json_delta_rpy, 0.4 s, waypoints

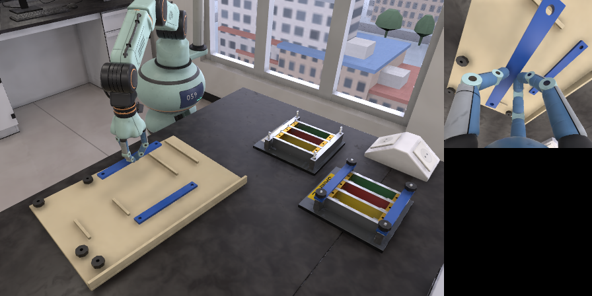R 407 -541 127, -2 0 -100, 100 2 -2, 9, tips 0 -26 146, 6 3 146, -4 3 147. Base. Camera 1139 -973 733, -54 61 -58, 75 66 0

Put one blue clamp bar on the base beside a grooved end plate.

{"arm": {"position": {"x": -0.2, "y": 0.6, "z": 1.6}, "rotation": {"roll": 0.0, "pitch": 0.1, "yaw": -0.1}, "grip": 0.13, "thumb": {"thumb_x": 0.0, "thumb_y": 22.4, "thumb_z": -11.0}, "index": {"index_x": -25.4, "index_y": -14.6, "index_z": -21.5}, "middle": {"middle_x": 26.4, "middle_y": -16.1, "middle_z": -23.5}}, "base": {"forward": -0.6, "left": 14.1, "turn_left": 0.0}}
